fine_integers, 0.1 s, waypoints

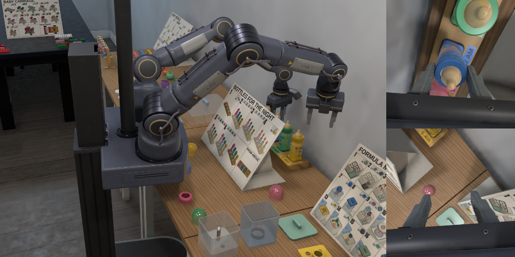R 595 -221 325, 13 26 -96, 89 -45 0, 62. L 629 182 130, 0 1 -100, -92 -39 0, 48. Base. Camera -95 -1354 954, 20 86 -47, 98 -21 3
59534,-22143,32495,-25233,-15508,-3809,6207,62935,18199,12952,-26136,17313,29,4785,0,0,0

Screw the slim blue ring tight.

59536,-22203,32483,-25066,-15652,-3798,6207,62921,18131,12785,-16837,26483,12,4512,-7,-1,-14
